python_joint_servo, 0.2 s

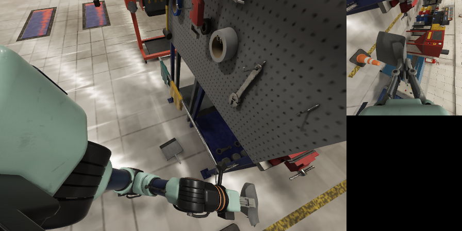R joints -15 -6 142 0 -73 -90, 428 113 1095, 86 23 -45, 44 11 89, 3. Torso joints 321. Base. Head 113 60. Camera 174 61 1587, -20 46 -87, 92 40 0
arm.servo_j([-0.255, -0.106, 2.484, 0.008, -1.280, -1.572])
arm.gripper.move(0.003)
torso.move(0.321)
base.move(0.000, 0.000, 0.000)
head.move(1.978, 1.047)

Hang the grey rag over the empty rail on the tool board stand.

arm.servo_j([-0.255, -0.084, 2.501, 0.008, -1.319, -1.572])
arm.gripper.move(0.000)
torso.move(0.297)
